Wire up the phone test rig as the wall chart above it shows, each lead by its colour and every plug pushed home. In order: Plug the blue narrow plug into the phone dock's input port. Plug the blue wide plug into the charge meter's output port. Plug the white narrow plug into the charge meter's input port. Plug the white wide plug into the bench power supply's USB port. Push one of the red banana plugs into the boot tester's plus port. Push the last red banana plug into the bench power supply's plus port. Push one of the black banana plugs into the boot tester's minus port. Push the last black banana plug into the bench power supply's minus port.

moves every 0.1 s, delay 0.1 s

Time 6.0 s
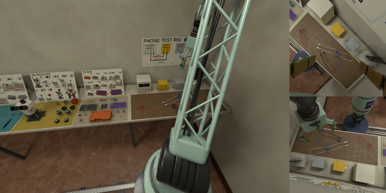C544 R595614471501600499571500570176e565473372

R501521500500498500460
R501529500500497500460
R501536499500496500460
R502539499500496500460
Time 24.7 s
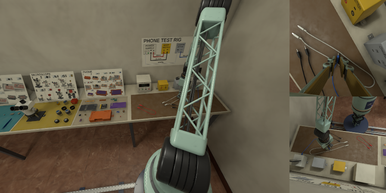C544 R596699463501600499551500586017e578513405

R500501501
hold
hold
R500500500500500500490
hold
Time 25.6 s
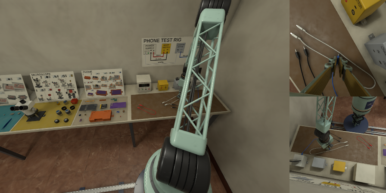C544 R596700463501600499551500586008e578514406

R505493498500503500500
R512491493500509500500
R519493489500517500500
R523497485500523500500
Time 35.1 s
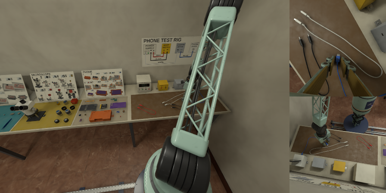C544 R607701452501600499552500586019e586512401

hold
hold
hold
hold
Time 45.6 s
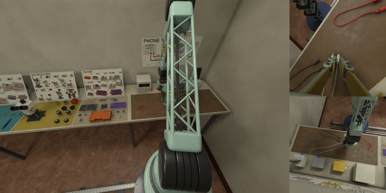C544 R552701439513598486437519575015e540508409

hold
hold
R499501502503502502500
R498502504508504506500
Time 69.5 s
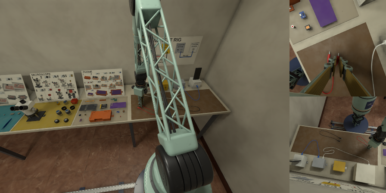C544 R491699431501600500539500592011e501500399

R525477516500513500500
R534481521499517500500
R540485525499520500500
R543490528500521499500
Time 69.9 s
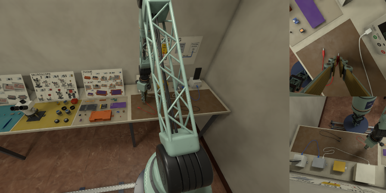C544 R501690438501600500555500583011e511494396

R546495529501521499500
R546500528501521498500
R544503526501520498500
R543504527501520498500
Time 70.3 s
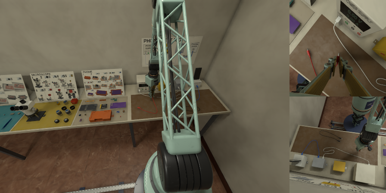C544 R520687450500600498578502562011e525496399

R544505530501521498500
R545504531501521499500
R543503530501520499500
R537503529501517498500
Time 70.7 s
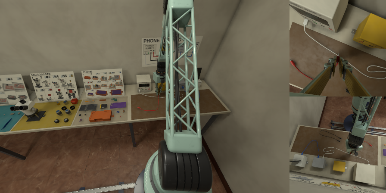C544 R541689465499600497595502532011e541503405

R527505527501513498500
R516508525502509498500
R506508522
R500506518
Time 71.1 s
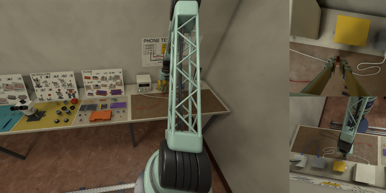C544 R550690475499600497599501515011e546508409

R499504512501500499500
R499502506
R499501503
hold
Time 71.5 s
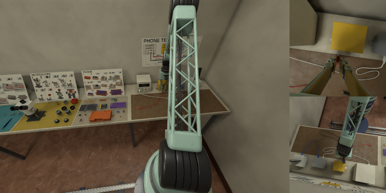C544 R551692480501600498599500514011e545512411

hold
hold
R499500501
R498500503
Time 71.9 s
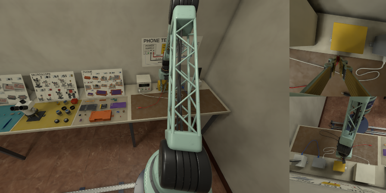C544 R551692481501600499599500514011e545512411

R498501504
R498501505
R499500505
R499500505501500500500
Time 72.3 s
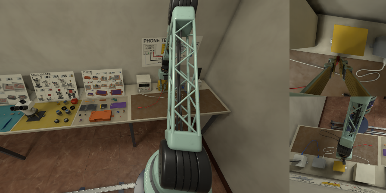C544 R550692483501600498599500514011e545513412

R500500506
R500500506
R500499506
R500499506
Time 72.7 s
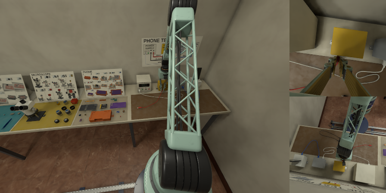C544 R550692485501600498599500514011e545513412

R499500507
R499500506
R499500506
R499500508
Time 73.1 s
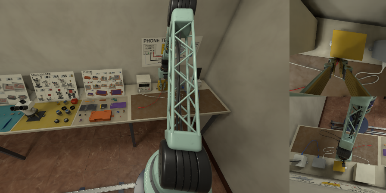C544 R549692486501600498599500514011e544514413

R499500509
R498500509
R498500507
R500500500500500500500
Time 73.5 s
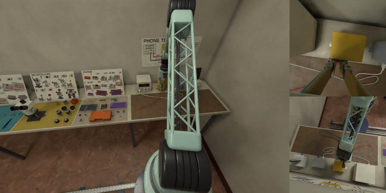C544 R549692488501600497599500514011e544516414

R500500500501500500500
hold
hold
hold
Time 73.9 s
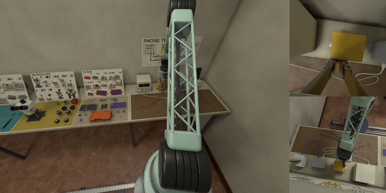C544 R549692488501600499599499514011e544515413

hold
R500500500501499501514
R499500500501499501512
hold
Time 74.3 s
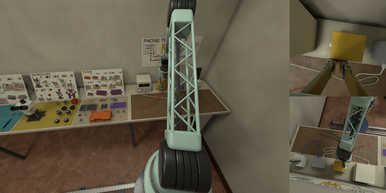C544 R549692488500600498599500514011e544515413

hold
R501499500
R501497498
R501493495
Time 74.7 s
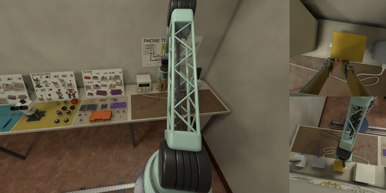C544 R549692488500600499599500515023e544515413

R500488488500498500500
R497483481500495500519
R490484472500489500500
R481487467499481500500
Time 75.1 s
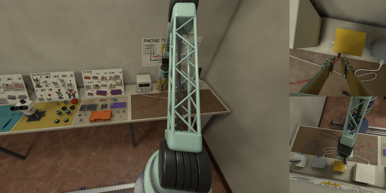C544 R548687481500600500598500520023e544509410

R472494464499474499500
R465498463499470499500
R460501462498468500500
R459502461498467500500
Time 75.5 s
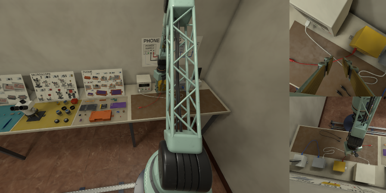C544 R536684466502600501583498556042e537499403

R459503464498468500500
R459502466498470501500
R459503466498470501500
R459502465498468501500
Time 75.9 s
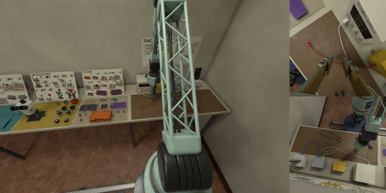C544 R516685448502600501544498590042e522493397

R458503465498468501500
R458505465498468501500
R460507467498469501500
R463508469499470501500
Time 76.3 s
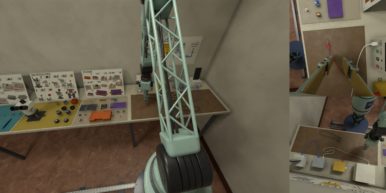C544 R501687434502600501503499600042e512491394

R469513474499474501500
R475516479498479501500
R483514486498485501500
R490509491499491501500
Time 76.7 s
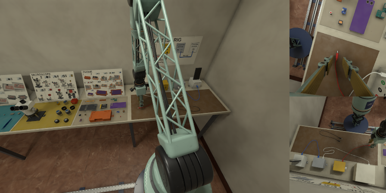C544 R489692423502600501467499595042e499493392

R496504496
hold
R500500500499500501500
hold
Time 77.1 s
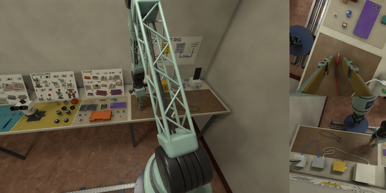C544 R488694421501600501462500593042e497495393

R500500501
R501500501500500500480
R502503501500502500500
R503507502500503500500
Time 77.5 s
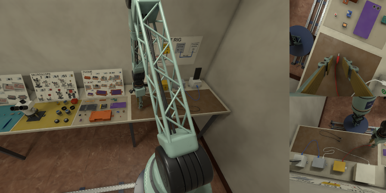C544 R488694422501600501462500593040e497495393

R504513503500504500500
R504516503500504500500
R503515502
R501510500
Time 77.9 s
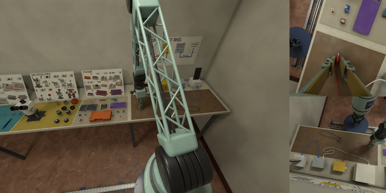C544 R489699423501600500468500595022e498499397

R500505499
R500501500
hold
hold
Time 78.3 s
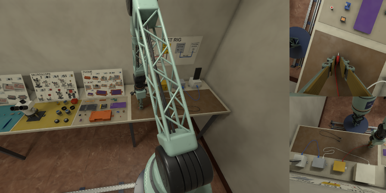C544 R489701423501600500468500595022e497501399

R500500500500500500478
hold
hold
hold
hold
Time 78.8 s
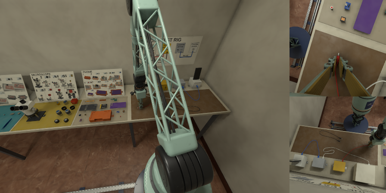C544 R489701423501600501468500595011e498501399

R500497501500501500500
R501493502500502500500
R502486504500506500500
R504481507500510500500
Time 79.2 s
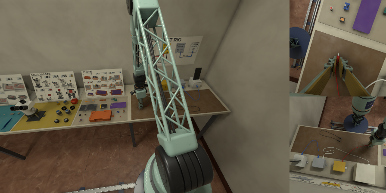C544 R490700423501600501469500595010e498500398

R507478512500516500500
R511479518500522500500
R514483524499529500500
R517486529500534500500
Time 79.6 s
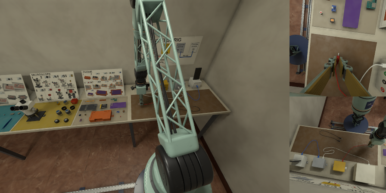C544 R492691428501600501491499600010e503494394

R519491532500537500500
R521496532501537499500
R521500532501537499500
R520501532501537499500
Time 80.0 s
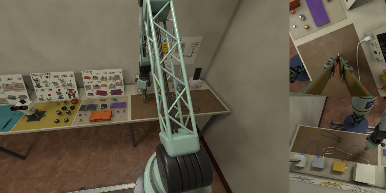C544 R500687442501600499543501590010e510494396

R521502532501537499500
R520504532501537499500
R519504533502536499500
R517504532502533499500
